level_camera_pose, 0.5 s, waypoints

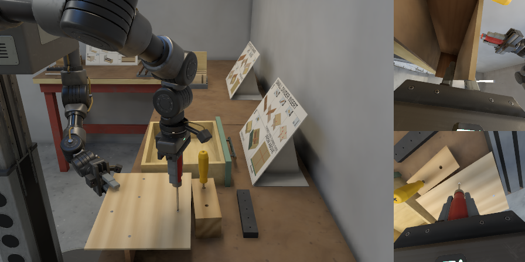R -54 463 723, 0 100 0, -30 0 -95, 27. L -245 581 827, 67 0 -75, 0 -100 0, 22. Base. Camera 1469, 0 42 91, 100 0 0
R486616431500600500470500405027 L439645457567500425500400500022 B500500500

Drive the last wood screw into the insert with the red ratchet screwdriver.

R486618430499600500575500434000 L439645457567500426500400500022
